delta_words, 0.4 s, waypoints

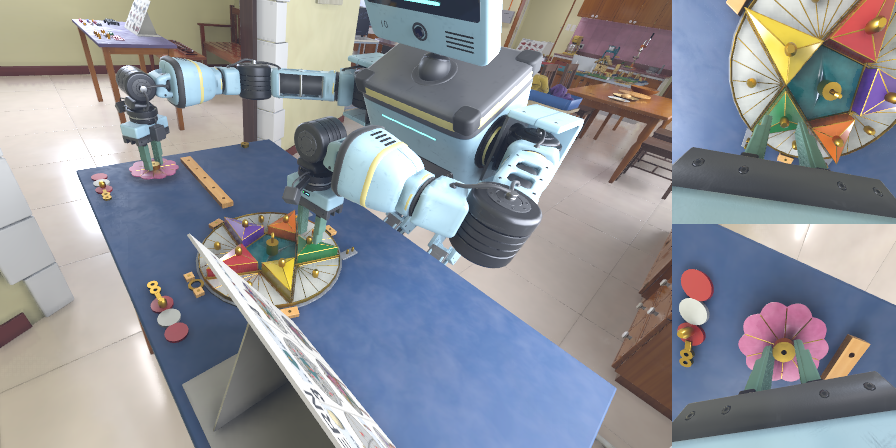R -447 461 831, 1 100 0, 28 0 96, 29. L 3 425 549, 0 100 0, -76 0 65, 34. Base. Camera 495, 8 58 81, 99 -14 0

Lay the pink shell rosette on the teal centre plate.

R right 42 up 67 near 30 close 29 L right 61 up 48 near 33 cw 1 B500500500
